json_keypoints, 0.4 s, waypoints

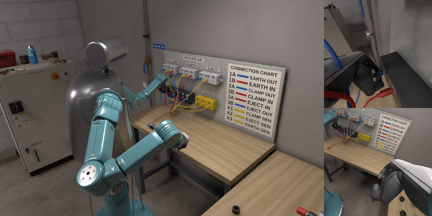R 310 -352 230, -17 39 -91, 91 42 1, 9, tips 18 30 106, 18 65 108, 6 43 74. L 493 615 124, 49 18 -85, 51 -86 11, 0, tips 16 -36 106, 18 -57 109, 7 -45 62. Base. Camera 115 -1127 790, 17 90 -41, 97 -22 -6
{"right": {"points": [331.2, -398.5, 339.0, 297.1, -358.2, 230.3, 323.6, -346.0, 230.5], "thumb": [17.7, 29.8, 106.3], "index": [17.9, 64.7, 108.1], "middle": [6.0, 43.4, 73.7]}, "left": {"points": [434.5, 593.5, 226.1, 498.5, 606.7, 124.9, 488.3, 623.8, 122.7], "thumb": [16.1, -35.9, 106.0], "index": [18.3, -56.8, 108.9], "middle": [6.5, -44.9, 62.4]}, "base": [0.0, 0.0, 0.000]}

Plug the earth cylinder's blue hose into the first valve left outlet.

{"right": {"points": [333.1, -397.9, 338.7, 298.5, -357.8, 230.0, 325.5, -345.3, 230.1], "thumb": [17.8, 29.8, 106.3], "index": [17.1, 65.2, 108.2], "middle": [5.7, 43.8, 73.6]}, "left": {"points": [445.4, 596.4, 226.2, 511.2, 610.5, 126.3, 501.2, 627.9, 124.3], "thumb": [21.0, -59.5, 90.0], "index": [24.4, -32.7, 89.9], "middle": [6.5, -44.7, 62.6]}, "base": [0.5, -0.6, -0.001]}
